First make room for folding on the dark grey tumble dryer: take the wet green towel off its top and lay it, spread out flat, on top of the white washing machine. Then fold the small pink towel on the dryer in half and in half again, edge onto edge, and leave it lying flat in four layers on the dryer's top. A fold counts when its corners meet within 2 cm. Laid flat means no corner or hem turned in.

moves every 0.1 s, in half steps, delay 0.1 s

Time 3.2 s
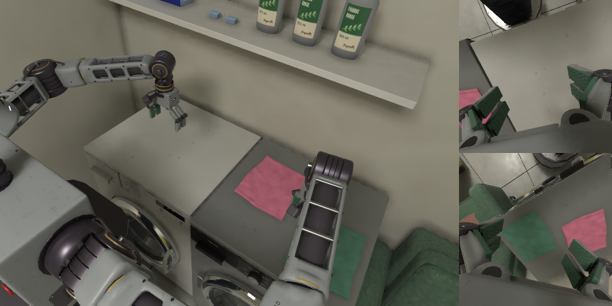C544 R564668357506599510482491598112e512614262 L453678469500600500416500555112e355640469

R520520472500520503500e507530493
R518522473500518503500e508534494
R518524476501518504500e508536494
R517526477501518504500e510534498
R514524480500516503500e508534497
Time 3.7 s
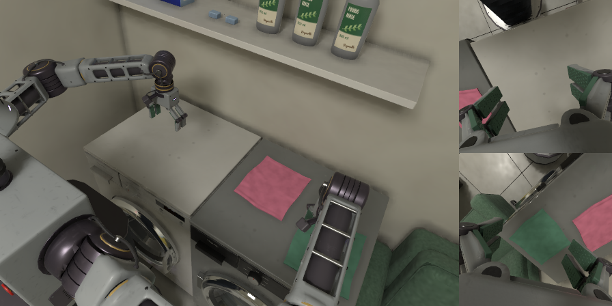C544 R571675349504599511501489599112e512621259 L453678469500600500416500555112e355640469

R514526483500516503500e511532503
R513526484500516503500e510532501
R510526487500514503500e510536501
R510526490500514503500e511532506
R510526490499514504500e513526510
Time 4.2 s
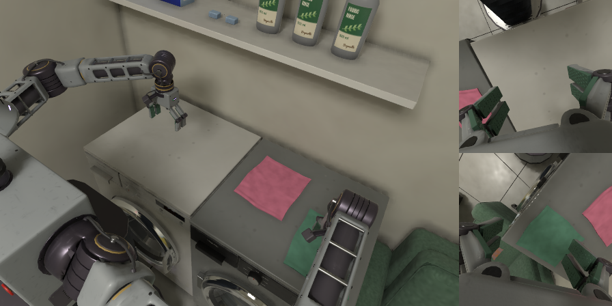C544 R575683345502599512516488598112e513628257 L453678469500600500416500555112e354640469

R508526491499514504500e513528510
R506524494499512501500e511528508
R506524497499510501500e513524513
R506524497497512503500e513524513
R504522499497512503500e513524513
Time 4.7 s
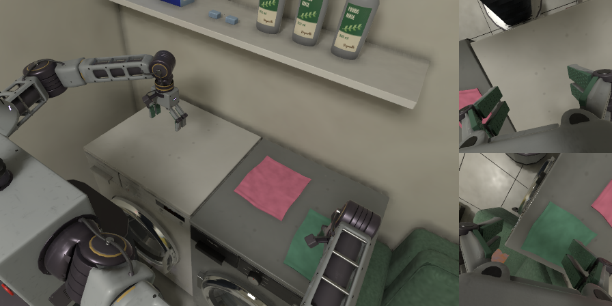C544 R578691344500599511528490595112e515634258 L453678469500600500416500555112e354640469

R506518503499510501500e513522513
R504520501497508500500e511518514
R503518503497508500500e511514514
R503518503497508500500e513514515
R503514503497508500500e513516513
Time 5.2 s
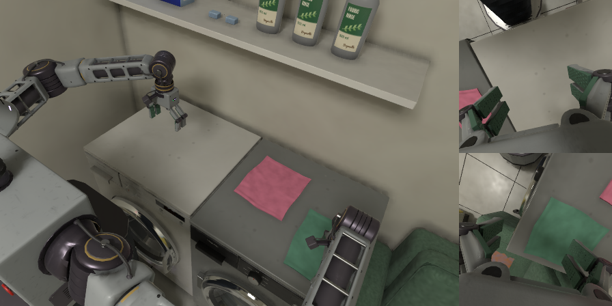C544 R580698344498600508538493592112e517639260 L453678469500600500416499555112e354640469

R503512503497508500500e511514514
R503510503497506500500e511510514
R503512503497506500500e510508515
R503510503497506500500e511508514
R503508503497506500500e511508514
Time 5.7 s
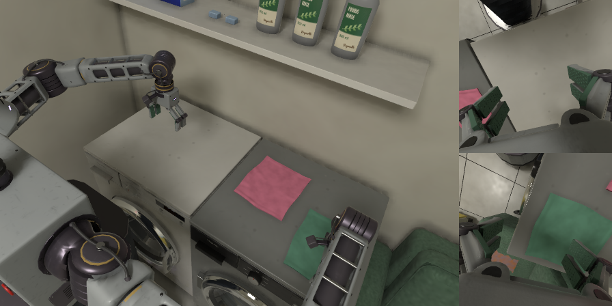C544 R582702345498600505544496590112e519642263 L453678469500600500416500555112e354640469

R501506504497506500500e510506513
R501504504497504497500e509506514
R501504501497504497500e507506513
R501504501497504500500e507506513
R501502501497504500500e507504513
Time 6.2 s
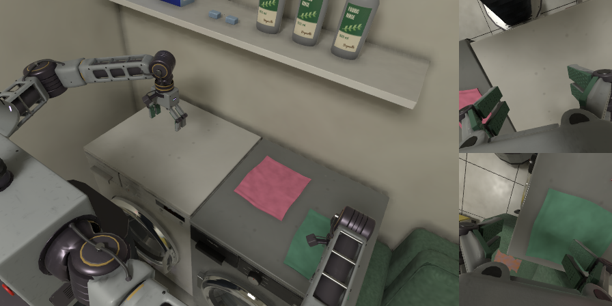C544 R583705346499600503548498587112e521643265 L453678469500600500416499555112e354640469

R500500503499504499500e507502513
R500500503e506502511
R501500501499502499500e506504511
hold
R500498500499502499500
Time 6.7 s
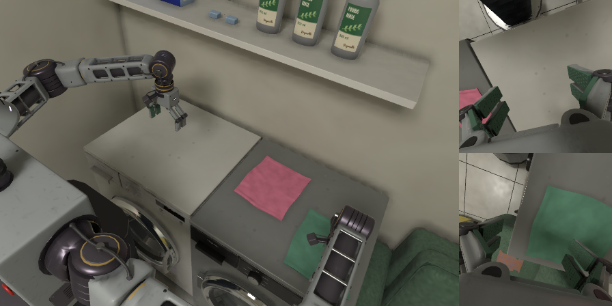C544 R584707347499600501551500586112e522643267 L453678469500600500416500555112e354640469

hold
R497498500
hold
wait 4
R496492499
R494492500
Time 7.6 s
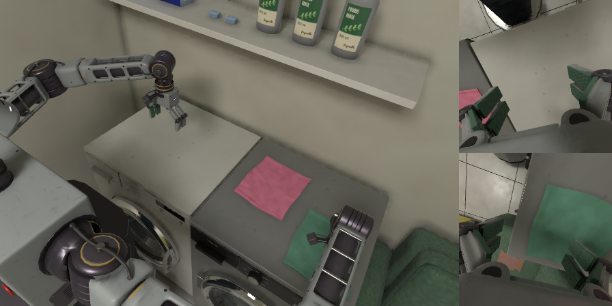C544 R585707347500600500552500586112e522644267 L453678469500600500416500555112e354640469

hold
hold
R496524499500500500474
R494552497500500500460
R494562497500500500460
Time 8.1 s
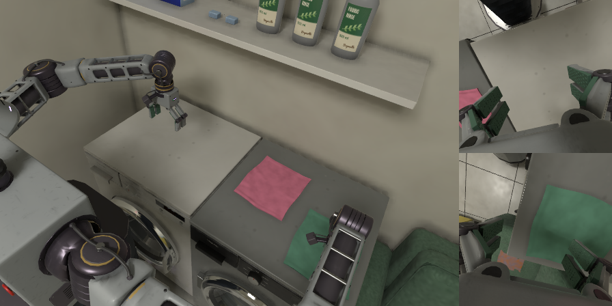C544 R584709347500600500552500585112e522644267 L453678469500600500416500555112e354640469

R493558499500500500460
R493552499499500499464
R494544500
R496536499
R496530499
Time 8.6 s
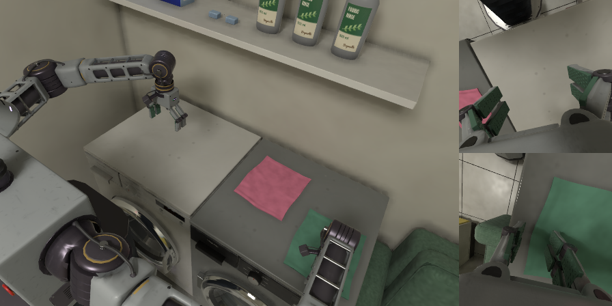C544 R583725347500600499552501585048e523645269 L453678469500600500416500555112e354640469

R497516497
R497508497
hold
hold
R499508501499500501489
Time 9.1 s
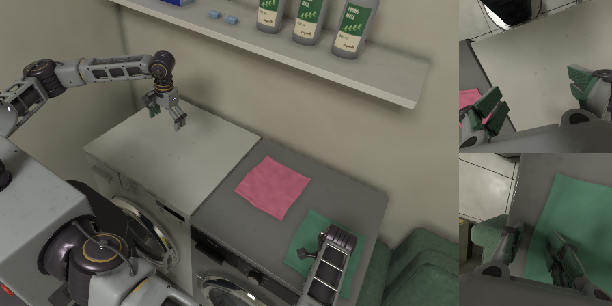C544 R583729347501600501552499585048e523646269 L453678469500600500416500555112e355640469

R500508503499500501479
R500508506
R500508503496500501479
R500510503
R501510504497498503490
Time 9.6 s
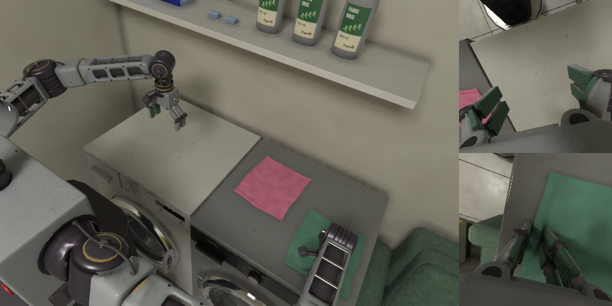C544 R585728349501600502552498585021e524646271 L453678469500600500416500555112e355640469

R500510506497498503491
R499510504496500501494
R499508501497500500495
R497506500
hold
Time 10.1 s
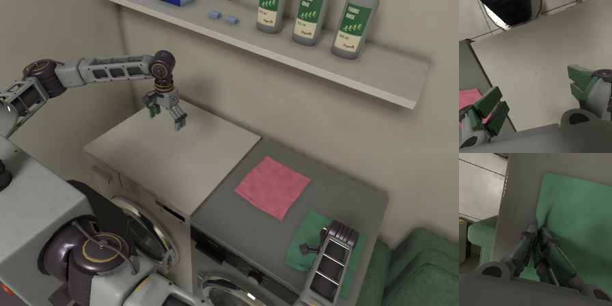C544 R586729351500600501552499586006e525647273 L453678469500600500416500555112e355640469

hold
R501476507499502501500 L459506490500492500490
R506446514499504501500 L419514480500484500481
R509418523500506500500 L401516475499480499500
R510404524499508499500 L398514475499480499482
R510398527499512499500 L401514475500480500500
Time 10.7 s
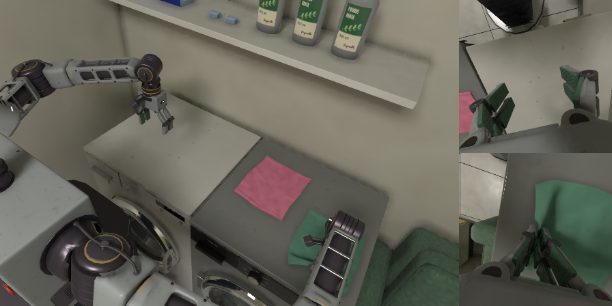C544 R588719354499600500554500584006e526647274 L440681466500600501411500546093e341643470

R506398528500514500500 L404516475499480501487
R500398525500518500500 L404516475497482503500
R489398523500522500500 L404516475499482501488
R476396519500526500500 L404516475499480501500
R466396514500530500500 L404516475499480501488
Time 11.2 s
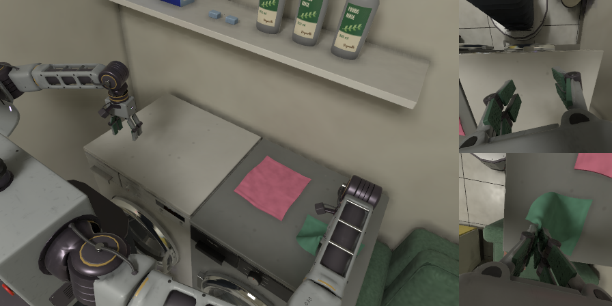C544 R589692361500600500566500575006e528645280 L414685460501600501404500529065e315646467

R459400513500532500500 L402516477499480501500
R456404513500534500500 L401516475499480501488
R451416516500534500500 L404516475499480501500
R444432517500536500500e502484513 L411514477499482501500
R431454522500538500500e501486507 L443508486
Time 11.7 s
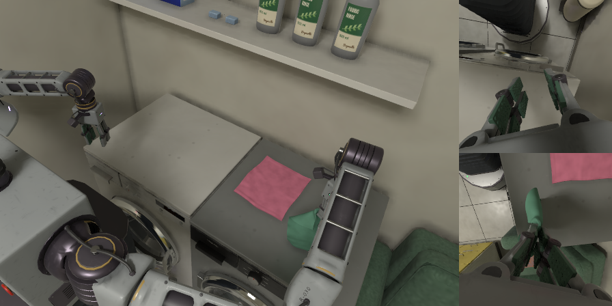C544 R578666365500600501586500551006e529642283 L388691453500600501401500511044e288646454

R421470523500542500500e500492503 L480502495
R415488526499544501500 L497500500499500501500
R413496529499544501500
R408498528500544500500
R407498526501544501500
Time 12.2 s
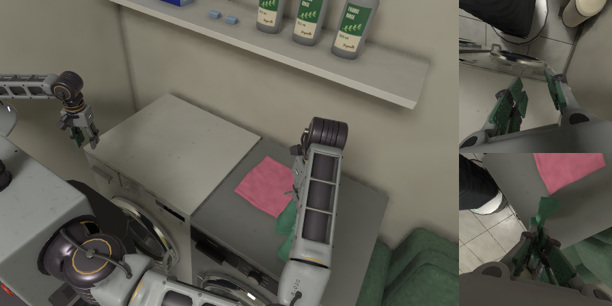C544 R557659372500600499599500514006e529640283 L381692452500600500400500506044e281645449

R405498525501544501500
R407498526501544501500
R408498528501544501500
R408498528501544501500 L499498499
R408498528501544501500
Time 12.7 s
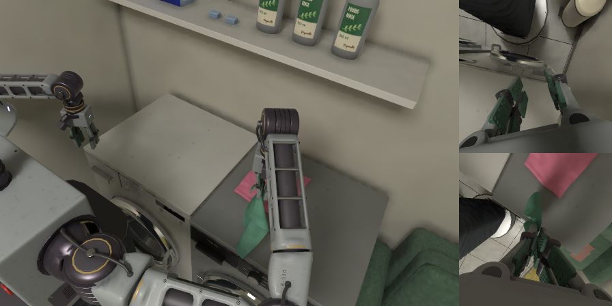C544 R532659379501600500596499472005e530640286 L381692452500600500400500506044e281645449

R408498528500544503500e509490542
R408496528500544503500
R407496526500544500500
R407498526500544500500
R408498528501546501500
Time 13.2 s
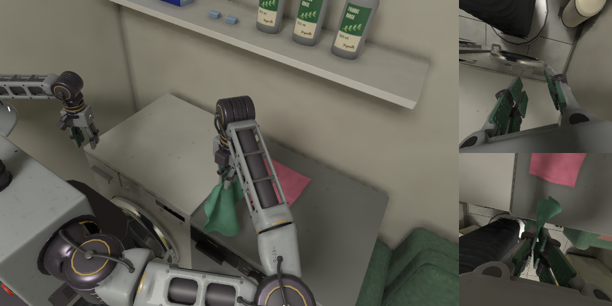C544 R507659387501600500576499436005e533638297 L381692452500600500400500506044e281645449

R410498526501546501500
R410498526501544501500
R410496526500544503500e498480571
R408496525500544503500
R408496525501546501500
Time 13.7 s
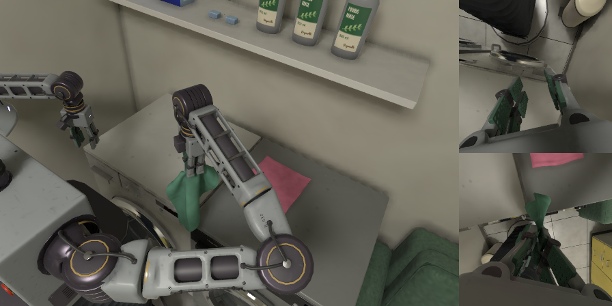C544 R482659395500600500543499410005e534635315 L381692452500600500400500506044e281645449

R410498526501544501500
R418502532501542501500
R431506533501536501500
R458504520501522501500
hold
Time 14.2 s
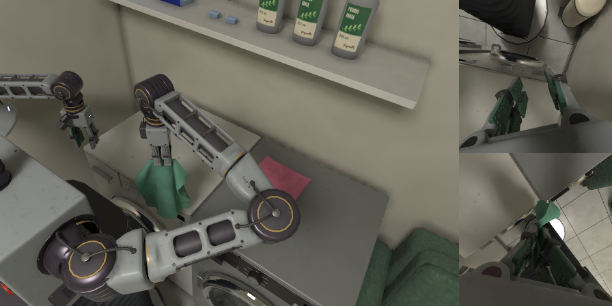C544 R459660403500600500505500400005e529629336 L381692452500600500400500506044e281645449

hold
hold
hold
hold
R501498499 L499496499
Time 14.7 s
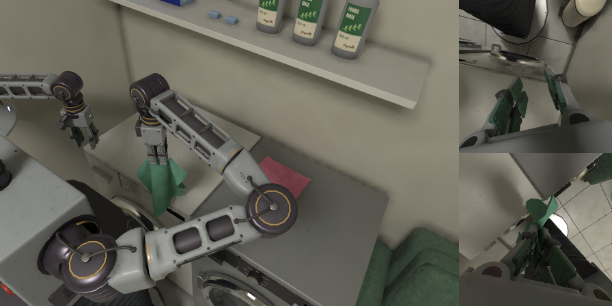C544 R458660404500600500502500400005e529629338 L381692452500600500400500506044e281645449

R503498497
R503498497
hold
L500496497
L500496497
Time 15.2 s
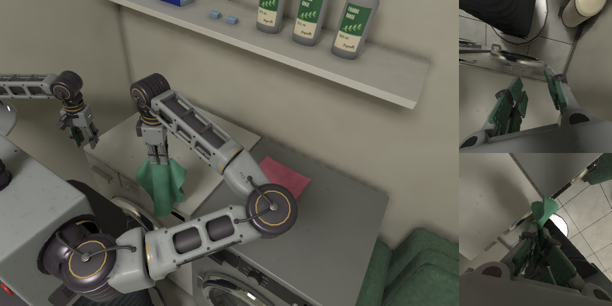C544 R458660404500600500502500400005e529629338 L381692452500600500400500506044e281645449

hold
R492506511500504500500
R479522538500512500500
R478536562500512500500
R488546578500508500500
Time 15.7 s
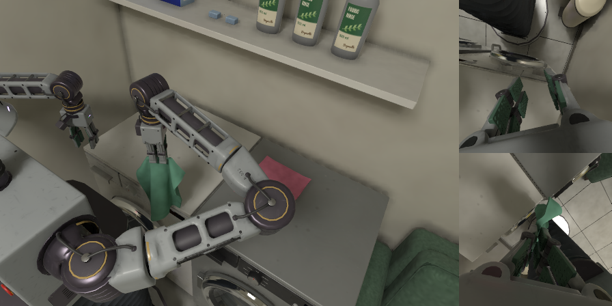C544 R456663408500600500498500400005e527629342 L381692451500600500400500506044e281645449

R497554583
R502558583503502500500
R505558583
R506560585
R506560585
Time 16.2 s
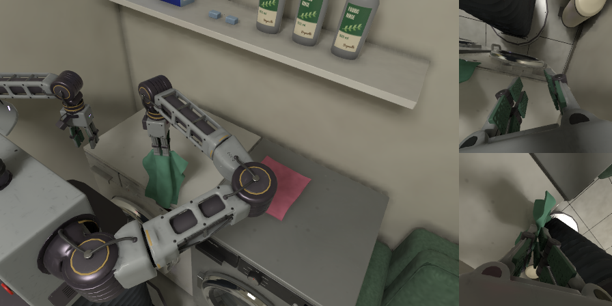C544 R455678432500600499494499400005e521635357 L381692452500600500400500506044e281645449

R505562583
R505562583
R506560585
R506560585
R505558586
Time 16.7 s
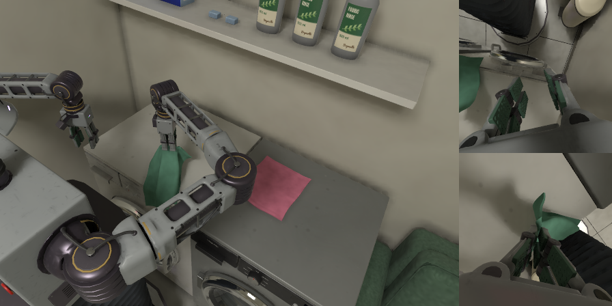C544 R456696456500600499494499400005e511642371 L381692452500600500400500506044e281645449

R505558583
R505554581
R506550573
R505542564
R503536557
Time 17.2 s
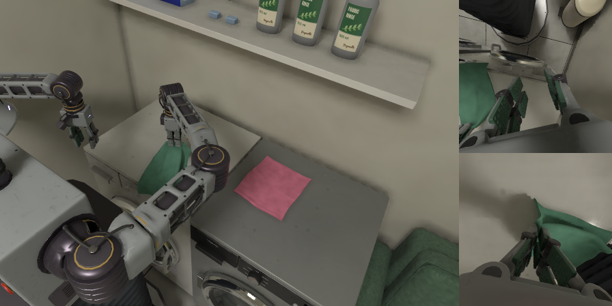C544 R458711479499600499494499400005e495649385 L381692452500600500400500506044e281645449

R503534557504500499500
R505536558510500498500
R503538559517500497500
R505536558525500497500
R505526547528500497500
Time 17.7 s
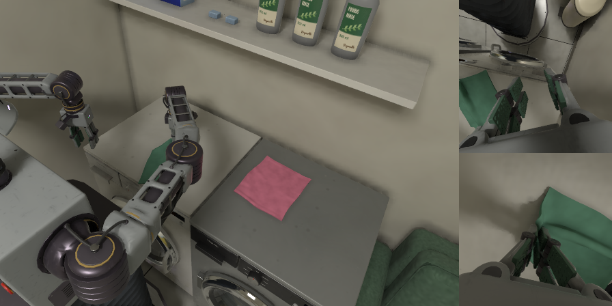C544 R458723496500600504494504400005e476655394 L381692452500600500400500506044e281645449

R504512521518500498500
hold
hold
R500496497
hold
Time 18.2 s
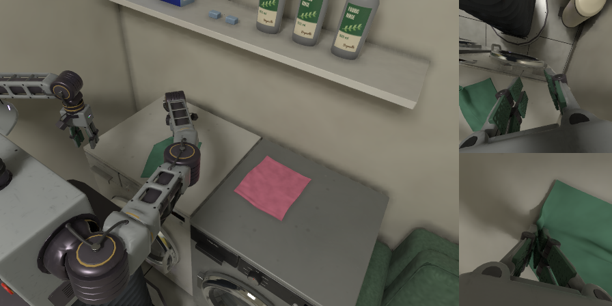C544 R459727503501599517495517402005e476657394 L381692452500600500400500506044e281645449

hold
R501496496
hold
R503494494
R501494493
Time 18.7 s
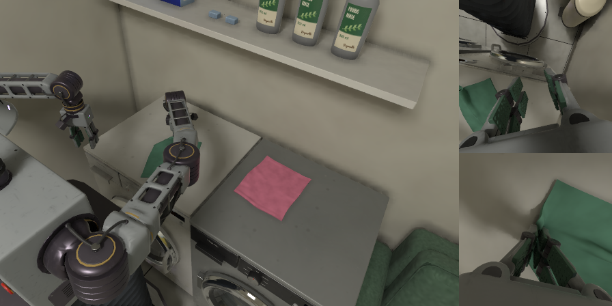C544 R459727503501599517495517402005e476657394 L381692452500600500400500506044e281645449

hold
hold
R501496501503500500517e487502504 L544516495500502500500e543496534
R503496508506500500539e484502504 L588534494500504500500e585500567
R506498511507500501500e487502504 L606540495501506501500
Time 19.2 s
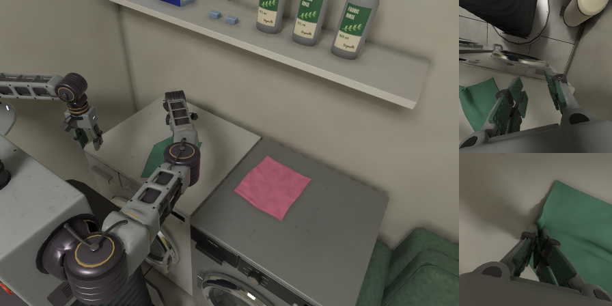C544 R459726503502598518495518402009e476657394 L387694451500600500400500507044e285645452

R504494507506500500500 L606540495501508499500
R501470490496496499500 L603540492501508499500
R498448473487490499500 L602540491501506499500
R501442459479478499500 L602540491501506499500
R505456446476468499500 L595536492500506497500
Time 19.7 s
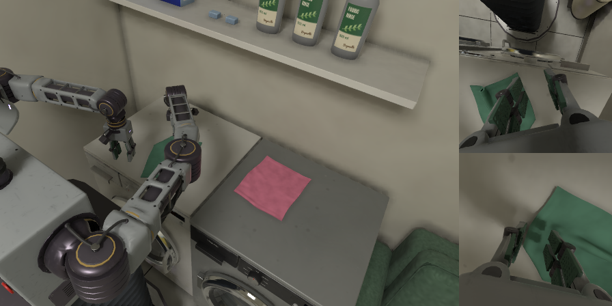C544 R460719502501599514500514401044e477654394 L415706451499600500401499514044e314649467

R508472435479460499500 L559522494500504497500
R509482428484454499500 L521506496501502499500
R509486428492452500500
R508488429497454500500
R509490428499452501500
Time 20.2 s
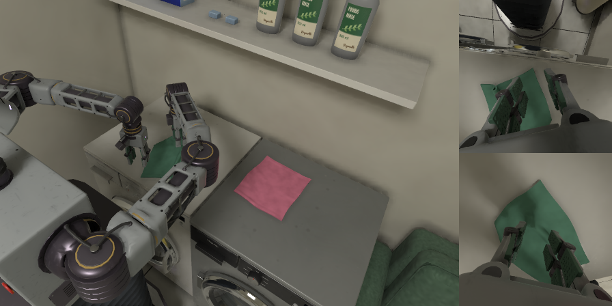C544 R462714485500600501539501408044e489650389 L426710450500600500401500516044e328653469

R512490422499448501500
R512492416499444501500
R512492414497442500500
R512490414497442500500
R513490415499444501500
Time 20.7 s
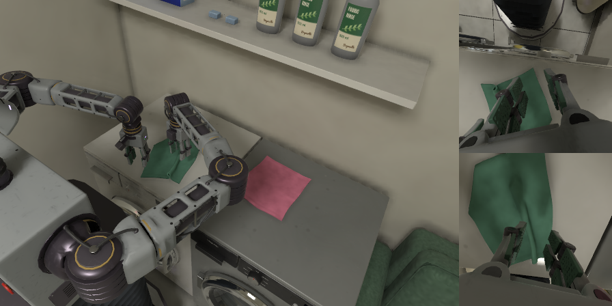C544 R465712464500600501579500439044e508648374 L426710450500600500401500516044e327653469

R513490415499444501500
R511490415499442499500
R509490428499450499500
R505494460497474500500
hold
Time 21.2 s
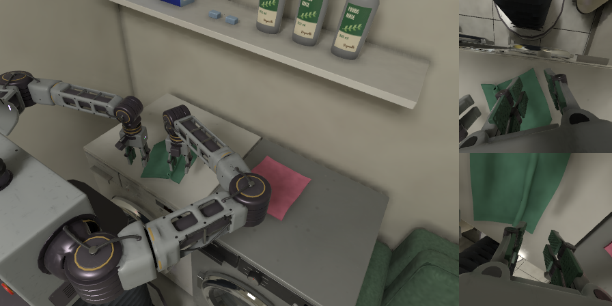C544 R467710443500600501599500483044e521647359 L426710450500600500401500516044e327653469

hold
hold
hold
hold
R497498497
L500496497
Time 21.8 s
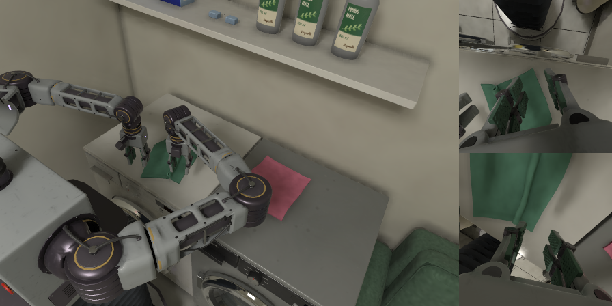C544 R467710443500600500599500484044e521647358 L426710450500600500401500516044e327653469

hold
hold
R496522499 L503522497
R490546502 L506546497
R490554502500498500500 L504554499
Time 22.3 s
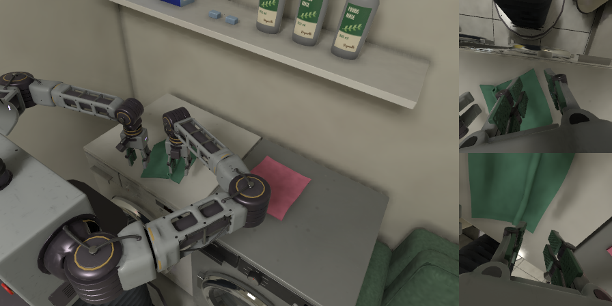C544 R466714443500600499599500484044e521648359 L426714450500600500401500516044e328653469

R490548502 L506550500e508512500
R492544500 L503544497e506510500
R493538499 L501536499e507514499
R497530497 L500530497e504514499
R500524497 L500524497e504512499
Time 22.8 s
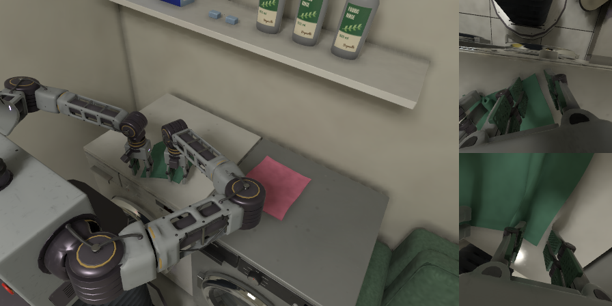C544 R464727444500600499599500485044e519654361 L428727450500600500401500516044e330658469

R500514497 L500514497e504510499
L499506499500498500500
L499506499
hold
R503510497499500499489 L499506499499500501490
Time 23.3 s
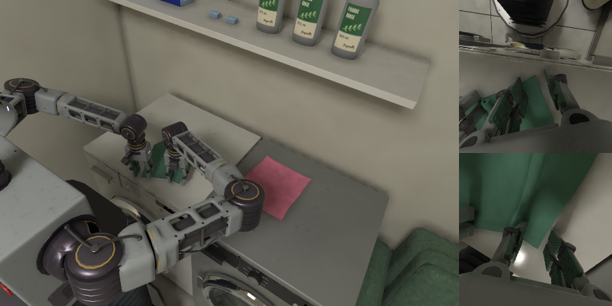C544 R464728444499600501599501485044e519655361 L428729450501600500401501516044e329659469

R500510497
R500508497497502497479 L501506499500500503480
R501510496 L500508497
R501510496499500496490 L499508499500500503490
R500510497 L499508499
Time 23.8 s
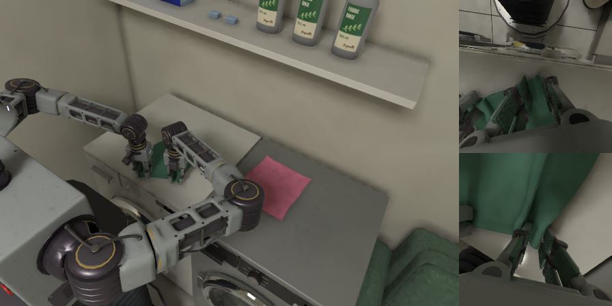C544 R463728445499600501599501484022e518655361 L429729450502600500401501516022e330659469

R500510497497500497491 L500508497499500504492
R501510496499500499492 L500508497499500504492
R501508496 L500506497500500503495
hold
R501506496497502497500 L496504499
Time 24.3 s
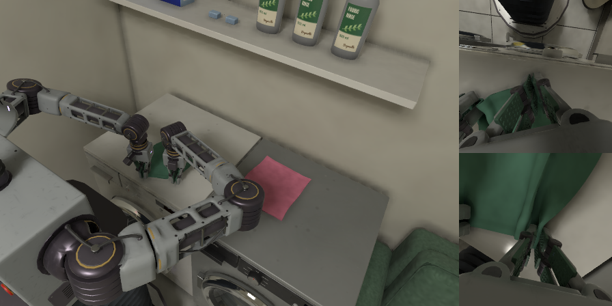C544 R463728445499600501599501485008e518656361 L429729450501600501401501516005e331659469

hold
hold
R511480500501504499500 L490478510501504499500
R521454504504508496500 L487452524504508499500
R524434513507512493500 L495434534507510496500
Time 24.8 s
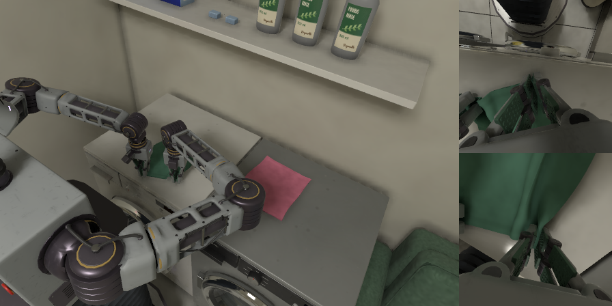C544 R465726445500600502598500482008e519655361 L428726452502600501402501518005e330659469

R523428520508512494500 L503428540510512496500
R523426528511512494500e500466503 L513426547511514494500
R524426535511514494500e494464511 L520426556511514494500
R526424539511516494500e493464513 L526424562514514494500
R524426541513516493500 L527428563514516494500
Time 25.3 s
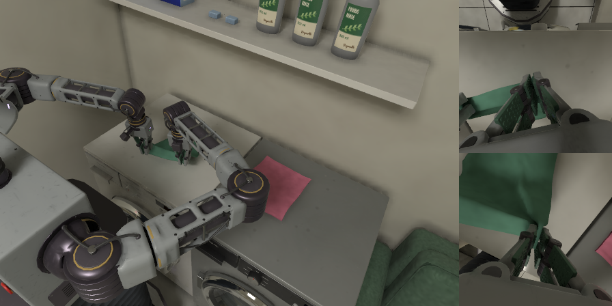C544 R471706453506599511595497470008e520645360 L431707465507599510405504530005e327650469

R526422545515516493500 L530422566514516494500
R527430544514514494500 L529428565516514496500
R532436551514512494500 L533434569516512496500
R534442556513512493500 L536442572514510494500
R536448560513512493500 L539448577514510494500
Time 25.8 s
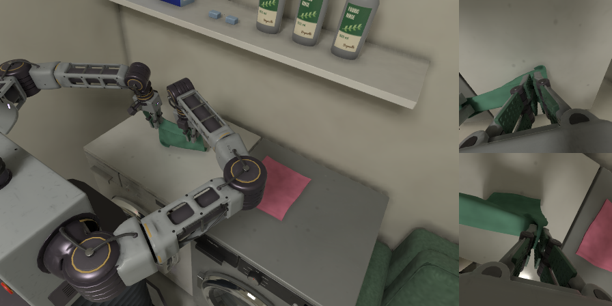C544 R478688466514597522590497457008e517638364 L440688484514597521410504543005e332643470

R535450565514510494500 L539452580516510496500
R536454566514510494500 L540452582516510496500
R537458565514510494500 L540454579517508494500
R533464555513508496500 L533464569514508494500
R523476539511508497500 L526476554511506497500
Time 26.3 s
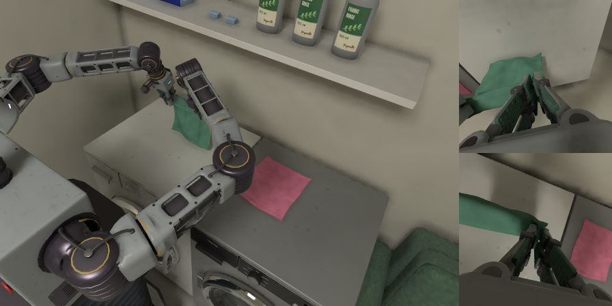C544 R488676485520593531586498449008e510633371 L452676506521593531415502552005e341638470

R507498515506506500500 L510498527504504501500
R494522492497504503500 L493522499499502504500
R481544468492504506500 L479544470494502506500
R471558449489502506500 L468560452489502509500
R466566438486500509500 L461568442485500510500
